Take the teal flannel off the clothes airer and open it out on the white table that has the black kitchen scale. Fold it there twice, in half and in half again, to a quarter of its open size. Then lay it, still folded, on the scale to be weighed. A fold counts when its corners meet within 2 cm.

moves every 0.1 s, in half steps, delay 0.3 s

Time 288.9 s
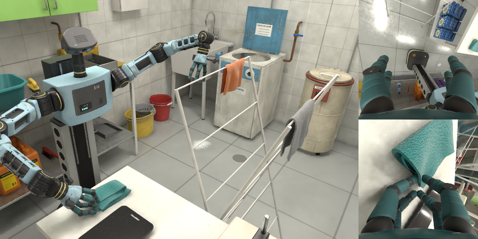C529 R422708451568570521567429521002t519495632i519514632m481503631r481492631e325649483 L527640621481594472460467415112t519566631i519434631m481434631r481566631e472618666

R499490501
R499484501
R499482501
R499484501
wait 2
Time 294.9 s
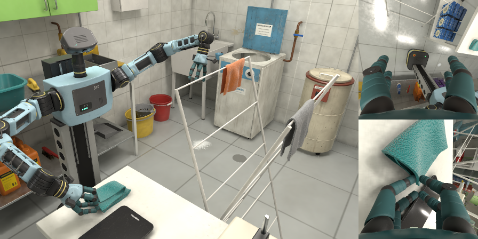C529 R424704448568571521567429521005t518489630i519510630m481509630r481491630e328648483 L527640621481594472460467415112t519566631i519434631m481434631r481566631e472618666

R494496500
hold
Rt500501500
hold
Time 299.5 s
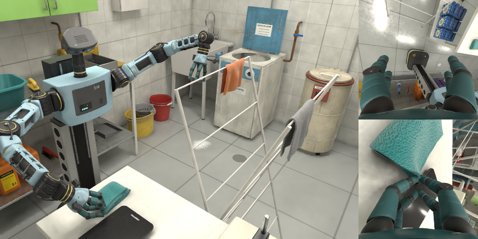C529 R431704443568571521567429521000t519494632i519508632m481505632r481494631e338648481 L527640621481594472460467415112t519566631i519434631m481434631r481566631e472618666

R503500497m500486493
R506498497t500506497i500489495m500491495r500509495
R509498497t500497499i500500498m500502498r500499498
R506496497t500491499i500506499m500509499r500492499
Rt500492499i500507499m500509500r500492500
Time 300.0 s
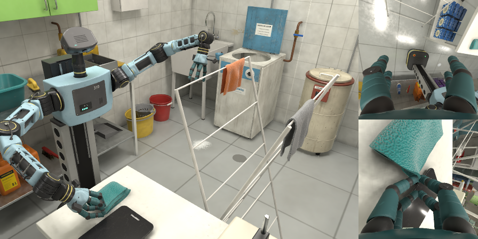C529 R431704442568571521567429521000t519494632i519508632m481505632r481494631e339649481 L527640621481594472460467415112t519566631i519434631m481434631r481566631e472618666

R497496500t500493500i500507500e500508500 Le500500497
R497494500t500497500i500504500
Ri500501500m500502500
R496494498t500501500r500499500
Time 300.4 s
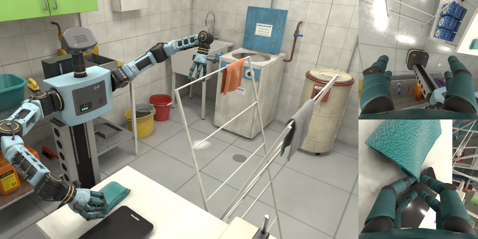C529 R433704442568571521567429521009t519487631i519512631m481511631r481489630e340649481 L527640621481594472460467415112t519566631i519434631m481434631r481566631e472618666

R490496495
R486496491t500495500i500505500m500506500r500493500
R479498486m500506500
R475496485t500495500i500505500r500495500
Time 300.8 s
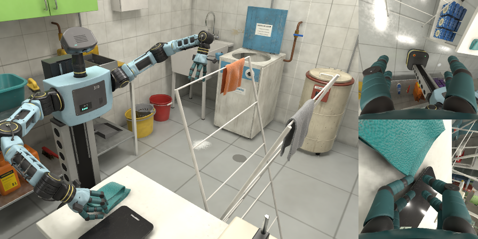C529 R433703442568571521567429521015t519484631i519516631m481515631r481486631e340649481 L527640621481594472460467415112t519566631i519434631m481434631r481566631e472618666

R465488486
R457478486
R452474487
R458476490
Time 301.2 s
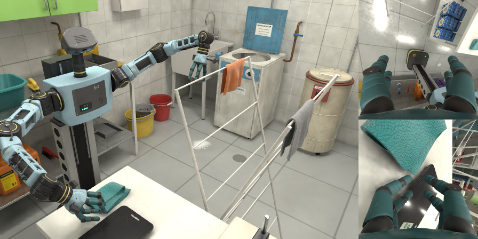C529 R429702439568571521567429521025t519479631i519520631m481520631r481479631e338650481 L527640621481594472460467415112t519566631i519434631m481434631r481566631e472618666

R472484493
hold
hold
R499498501
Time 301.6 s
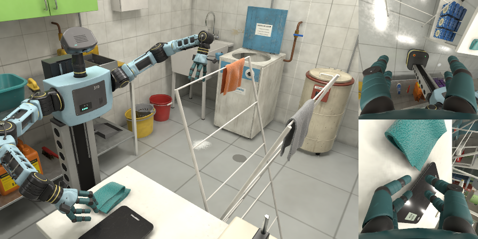C529 R423699437568571521567429521026t519479631i519521631m481521631r481479631e334649482 L527640621481594472460467415112t519566631i519434631m481434631r481566631e472618666

hold
hold
R492496512499508499500t500498500i500502500m500502500r500498500
R486492524499518499500
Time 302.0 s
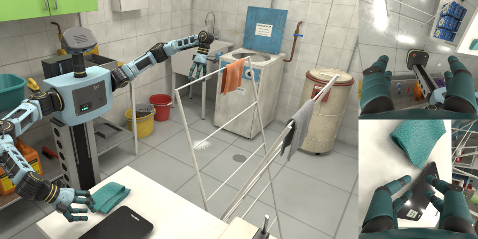C529 R421698436568571521567429521026t519479631i519521631m481521631r481479631e334649482 L527640621481594472460467415112t519566631i519434631m481434631r481566631e472618666

R477488537499530499500r500498500
R473484547500538497500
R471482554502542496500
R471482560502544496500
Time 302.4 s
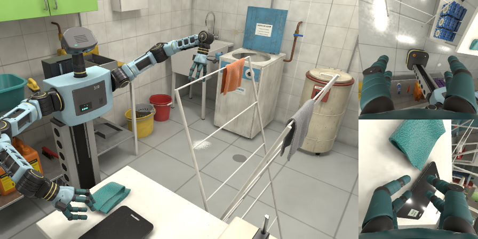C529 R420698438569571517568429517029t519477631i519522631m481522631r481478631e330648482 L527640621481594472460467415112t519566631i519434631m481434631r481566631e472618666

R474482560502544496500
R475484558502544496500
R482490557502546496500
R491498558500546497500
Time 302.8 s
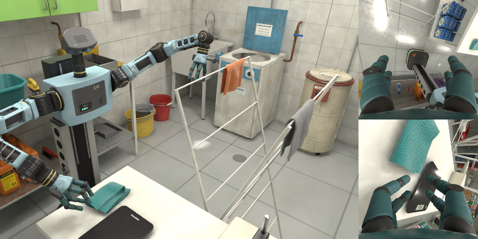C529 R415695447572569497569428498030t519477631i519523631m481523631r481477631e310648489 L527640621481594472460467415112t519566631i519434631m481434631r481566631e472618666

R501504557500546497500
R505508555500544497500
R508510553500544497500
R508514547500542497500
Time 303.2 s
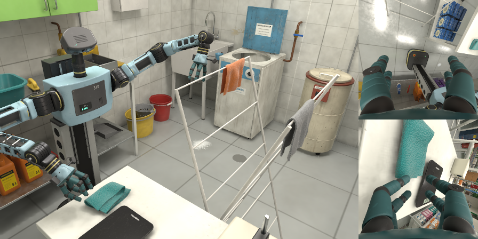C529 R413694455570568480566427482030t519477631i519523631m481523631r481477631e303650493 L526640621481594472460467415112t519566631i519434631m481434631r481566631e472618665

R512518530499532496500
R514522515
R515522502499508499500
R517518495
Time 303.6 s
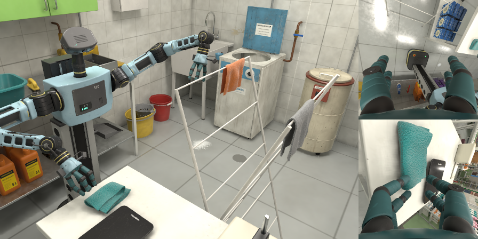C529 R415696464564567462558426466030t519477631i519523631m481523631r481477631e304650493 L527640621481594472460467415112t519566631i519434631m481434631r481566631e472618665

R517514495
R517510495
R516508494
R516508494
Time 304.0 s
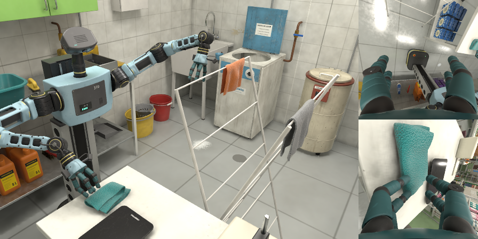C529 R418700464563567460556425464030t519477631i519523631m481523631r481477631e308650490 L527640621481594472460467415112t519566631i519434631m481434631r481566631e472618666

R514508495
R513508496e519492491 Le499500499
R509506497
hold
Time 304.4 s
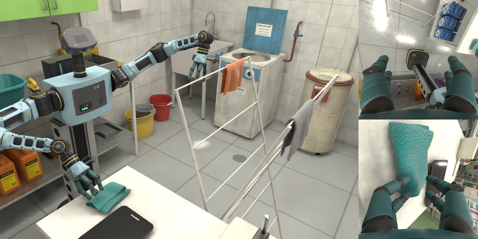C529 R420701463563567460556425464029t519477631i519523631m481523631r481477631e310650489 L527640621481594472460467415112t519566631i519434631m481434631r481566631e472618666

hold
hold
hold
R499500501496500504500
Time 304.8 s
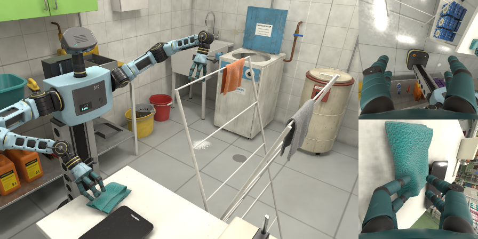C529 R422702462563567460556425464029t519477631i519523631m481523631r481477631e313649488 L527640621481594472460467415112t519566631i519434631m481434631r481566631e472618666

R500500503490500507500
R503502506483500511500t500499501
R503502506480500513500
R501502507480500513500
R501502507481498512500t500498500
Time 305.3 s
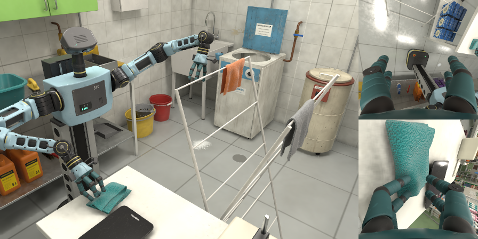C529 R422702462561567458558426467029t519478631i519523631m481523631r481477631e313649487 L527640621481594472460467415112t519566631i519434631m481434631r481566631e472618666

R501500504486492508500
R501500501491484505500t500497500
R501500501496476501500
R500500500497474500500t500496501
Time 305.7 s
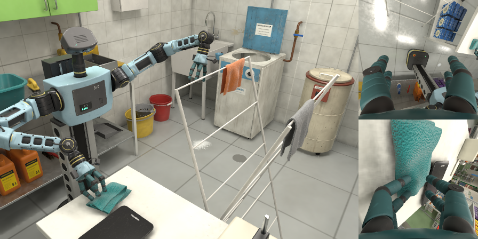C529 R423703463557566450563427475028t519479631i519523631m481523631r481477631e317648486 L527640621481594472460467415112t519566631i519434631m481434631r481566631e472618666

R500500500500474500500
R500500500500474500500
R500500500500474500500
R500500500500476500500
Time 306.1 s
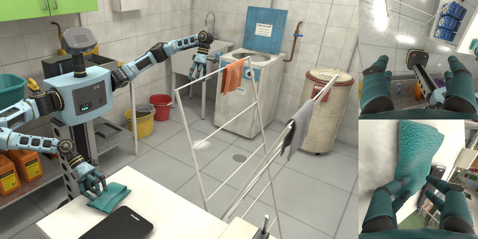C529 R423703463562565456567427486029t519478631i519523631m481523631r481477631e315649486 L527640621481594472460467415112t519566631i519434631m481434631r481566631e472618666

R500500500500482500500
R500500500500488500500t500496501
hold
Rt500496500
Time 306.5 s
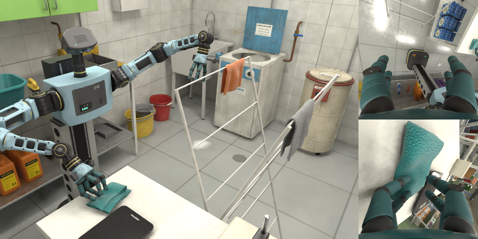C529 R424703463567565465568427495029t518478631i519523631m481523631r481477631e313649488 L527640621481594472460467415112t519566631i519434631m481434631r481566631e472618666

hold
hold
hold
L489502491499500501500
L480506478496500501500t500494500i500506500m500506500r500494500
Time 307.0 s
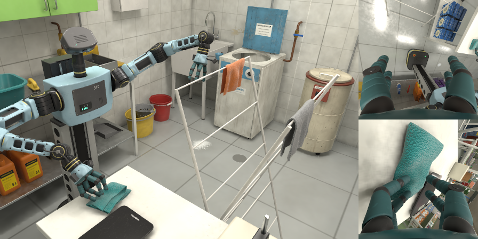C529 R424703463568565468569427498030t518477631i519523631m481523631r481477631e312649488 L527640621481594472460467415112t519566631i519434631m481434631r481566631e472618666

L462514456491500503500t500488500i500512500m500512500r500488500
L447520434489500502500t500488500i500512500m500512500r500488500
Rt500496501 L428526414486500505500t500489500i500511500m500511500r500489500
L419530401483498508500t500489500i500511500m500511500r500489500
L415532396480498508500t500489500i500511500m500511500r500489500
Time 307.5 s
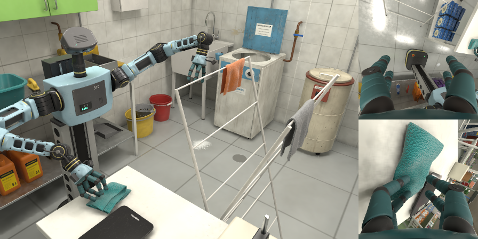C529 R424703463568565468569427498030t518477631i519523631m481523631r481477631e312649488 L524641618481594471460465415105t519560631i519439631m481439631r481561631e472619667

Rt501497501 L415532396480498508500t500489500i500511500m500511500r500489500
L415532396480500508500t500489500i500511500m500511500r500489500
L414532392480500508500t500489500i500511500m500511500r500489500
Rt500497501 L412534390480500508500t500488500i500511500m500511500r500489500
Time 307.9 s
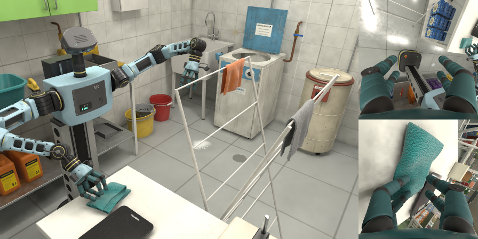C529 R424703463568565468569427498030t518476631i519523631m481523631r481477631e312649488 L511647600478590462462456419074t519544631i519454631m481454631r481546631e472623673

L411534389478500509500t500488500i500512500m500512500r500488500
L411534389478498509500t500487500i500512500m500512500r500488500
L411534389478498509500t500487500i500513500m500513500r500487500e511494471
L411534389480498508500t500487500i500513500m500513500r500487500e513490464
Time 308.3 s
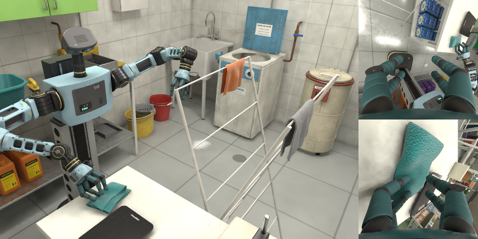C529 R424703463568565467569427498030t519477631i519523631m481523631r481477631e312649488 L499652585475586454463448423051t519532631i519465632m481465632r481535631e473625672

L409536390480498508500t500494499i500513499m500513499r500487499e513488455
L412536390480498508500t500495499i500506499m500506499r500494499e515490448
L412536390477500508500i500506500m500506500r500494500e515490440
L418536394480500508500t500494498i500507497m500507497r500493497
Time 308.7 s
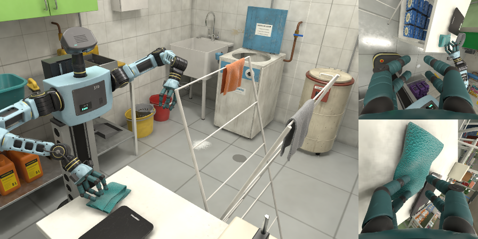C529 R424703463568565467569427498030t519477631i519523631m481523631r481477631e312649488 L484658566472579446466439429021t519516632i519479632m481479632r481521632e475624667

L425536395483500505500t500499500i500503500m500503500r500497500
L433540393487498504500t500494498i500510496m500510496r500490496
L438544389t500502501i500498501m500498501r500502501
L445548385493498501500t500496498i500507497m500507497r500493497
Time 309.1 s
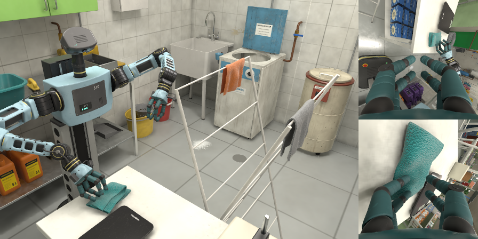C529 R424703463568565467569427498030t519477631i519523631m481523631r481477631e312649488 L469664545469571437469430436004t519510630i519489630m481489630r481511630e478622654

R499500501 L448550382t500503502i500496502m500496502r500504502
L451550382e486510374
L451550382497500500500e478518373
L454550382r500502501e469526373
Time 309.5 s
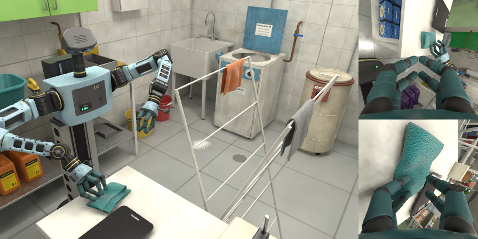C529 R424703463568565468569427498030t519477631i519523631m481523631r481477631e312649488 L459672526468568434471427439000t519508629i519493629m481493629r481507629e478621636

Rt499497500 L454552382
L454552382
L453550385
L456548396
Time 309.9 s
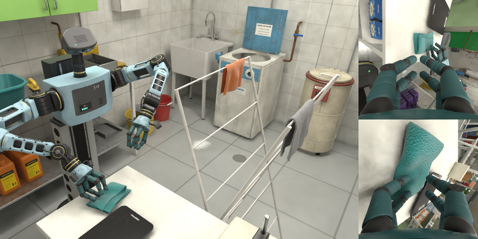C529 R424703463568565468569427498030t519477631i519523631m481523631r481477631e312649488 L451680507467568434471426439005t519511631i519489631m481489631r481511631e474625615

L459546412
Rt501496501 L462544429
L467542444
L472536458
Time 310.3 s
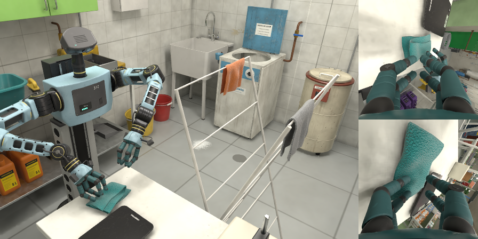C529 R424703463568565468569427498030t518477631i519523631m481523631r481477631e312649488 L445688490467568434471426439005t519511631i519489631m481489631r481511631e468632601

L478530471
L485520484
hold
L496504498
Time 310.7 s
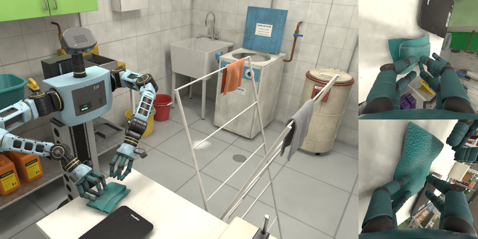C529 R424703463568565468569427498030t519477631i519523631m481523631r481477631e312649488 L439695479467567434471426439005t519511631i519489631m481489631r481511631e460640590

Rt500497501
hold
L500498503
hold
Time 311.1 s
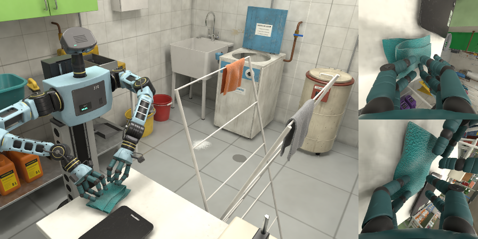C529 R424703463568565468569427498030t519477631i519523631m481523631r481477631e312649488 L437698476468567433471426440005t519511631i519489631m481489631r481511631e458643588

hold
hold
hold
L503498506
L504498507
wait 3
